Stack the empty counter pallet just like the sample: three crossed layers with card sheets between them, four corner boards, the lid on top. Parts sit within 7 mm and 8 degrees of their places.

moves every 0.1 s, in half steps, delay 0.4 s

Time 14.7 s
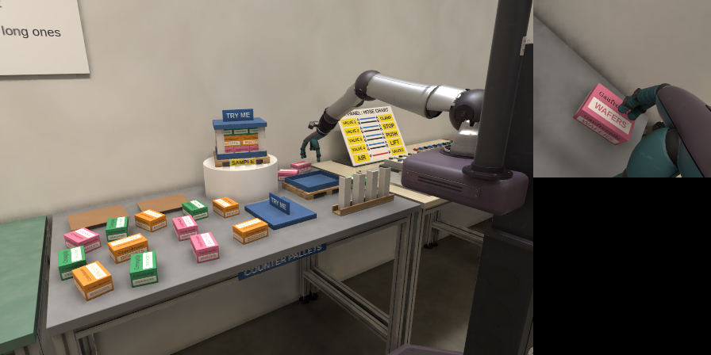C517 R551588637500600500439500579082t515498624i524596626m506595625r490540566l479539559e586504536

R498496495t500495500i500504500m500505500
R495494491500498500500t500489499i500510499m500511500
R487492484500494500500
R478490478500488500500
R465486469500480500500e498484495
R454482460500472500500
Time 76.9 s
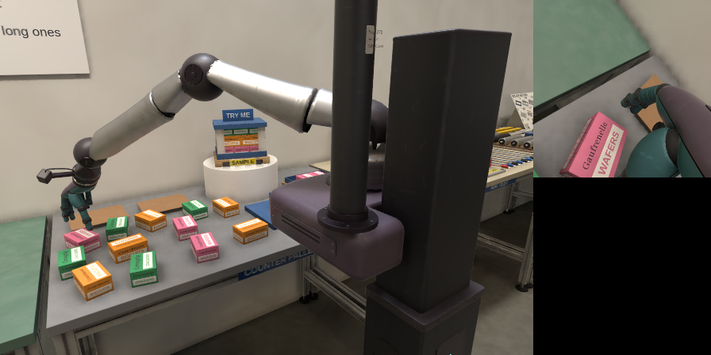C517 R366588465500600500420500559096t515488623i524606624m506607625r490540566l479539559e467494437

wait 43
R504502501
R504508501
R504516501
R504522500
R503526499
R503528499
R503528499
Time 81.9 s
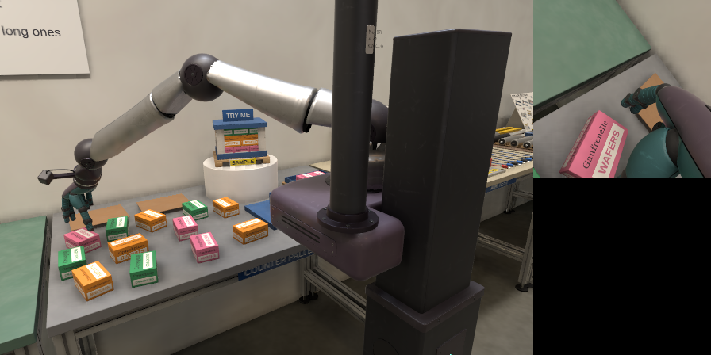C517 R367589466500600500420500559096t515488623i524606624m506607625r490540566l479539559e467495437

R503528499
R502524501
R502518501
R502512501
hold
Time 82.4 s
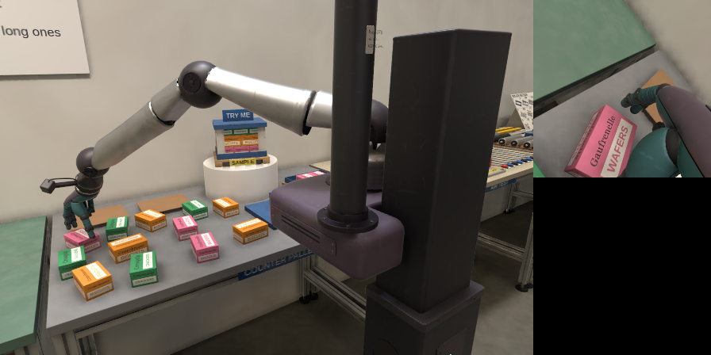C517 R367595466500600500420500559096t515488623i524606624m506607625r490540566l479539559e466498437

hold
hold
hold
hold
hold
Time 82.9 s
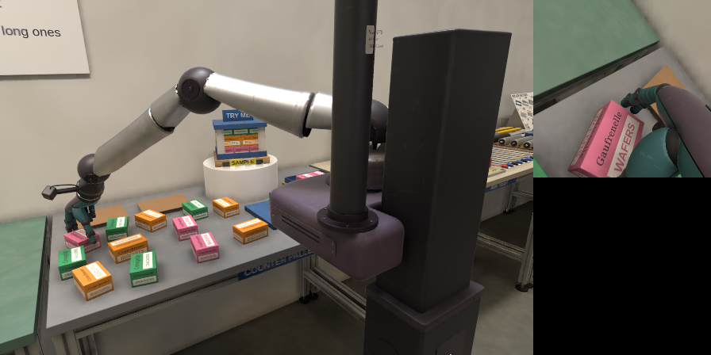C517 R366598466500600500420500559096t515488623i524606624m506607625r490540566l479539559e465501437

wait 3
Rt500506501i500496501m500496500
Rt500510501i500491501m500494500
Rt500510501i500491501m500494500
Rt500508500i500493500m500494500
Rt500502500i500499500m500494500
Rm500494500
Rt500504501i500496501m500499501
Rt499510501i500494501m500498501r500500499l500500499
Rt500515501i500493501m500496500r500500497l500500497
